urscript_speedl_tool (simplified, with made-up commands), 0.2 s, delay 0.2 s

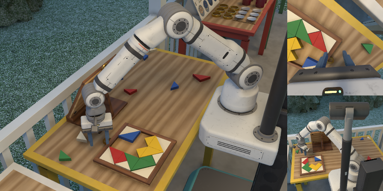R -178 882 887, 0 100 1, -98 1 -18, 49. Base. Camera 960, 0 60 80, 100 1 0

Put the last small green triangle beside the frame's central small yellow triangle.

speedl(in_tool([-0.025, 0.147, 0.000, 0.00, 0.00, -0.65]), a=5)
rq_move(141)
set_base([0.000, 0.000, 0.00])
